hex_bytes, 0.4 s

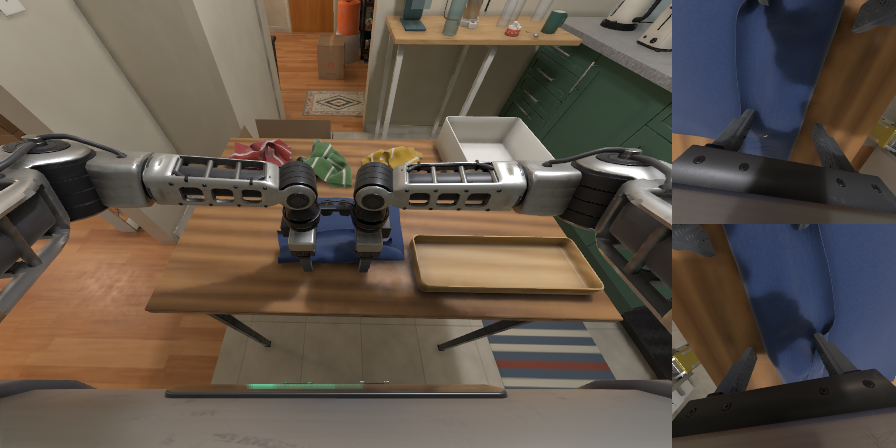R 62 465 257, 1 100 0, 2 0 100, 80. L -63 465 259, 0 100 0, -1 0 -100, 80. Base. Head 0 54. Camera 1338, 0 81 58, 100 0 0

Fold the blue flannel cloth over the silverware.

80180285980080080045D80280285B80080080045F800800800800800
